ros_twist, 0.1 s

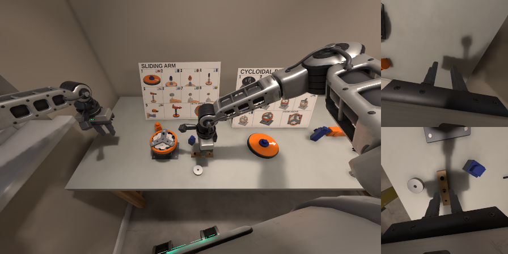R 386 -144 46, 0 0 -100, 99 -17 0, 23. L 550 250 92, 0 0 -100, 15 99 0, 32. Base. Head -14 49. Camera 116 -19 533, 64 -16 -75, -25 -97 0

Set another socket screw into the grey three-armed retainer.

right_twist: {linear: {x: -0.010, y: 0.004, z: -0.039}, angular: {x: -0.02, y: -0.08, z: 0.02}}
right_gripper: {position: 0.023}
left_twist: {linear: {x: 0.000, y: 0.000, z: 0.000}, angular: {x: 0.00, y: 0.00, z: 0.00}}
left_gripper: {position: 0.032}
cmd_vel: {linear: {x: 0.000, y: 0.000}, angular: {z: 0.00}}
head: {pan: 0.00, tilt: 0.00}
